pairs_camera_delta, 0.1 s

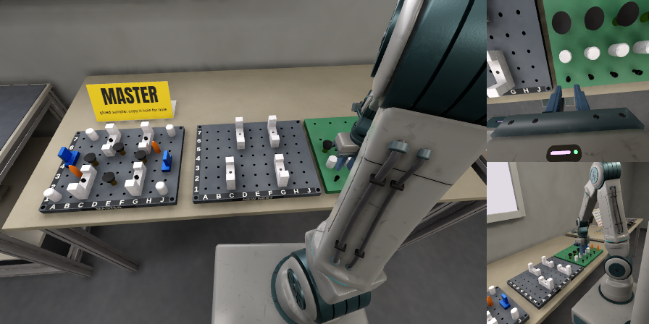R 293 11 655, 0 57 82, 100 -4 3, 24. Base. Head -1 54. Camera 644, 0 -58 -81

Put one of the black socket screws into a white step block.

position x=+1 y=+0 z=+1 rotation rx=+0.0 ry=+0.0 rz=-0.7 | base forward=+0 left=+0 turn_left=+0.0 | head pan=-0.1 tilt=-0.1
